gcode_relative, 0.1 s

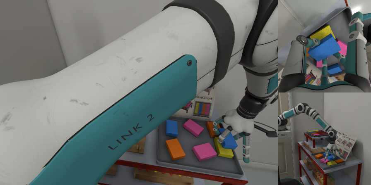R 541 -445 99, 0 0 -100, -20 98 0, 53, tips 0 -34 146, 99 -32 141, 20 28 146, -20 28 146, -93 -31 144. Base. Camera 99 -156 596, 76 20 -62, 29 -96 5

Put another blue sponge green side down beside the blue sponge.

G91 G1 X0.6 Y13.7 Z6.0 A0.0 B0.0 C0.0 S37.4
M100 (index) 0.7 -0.7 -1.4
M100 (little) -0.4 0.0 -1.2
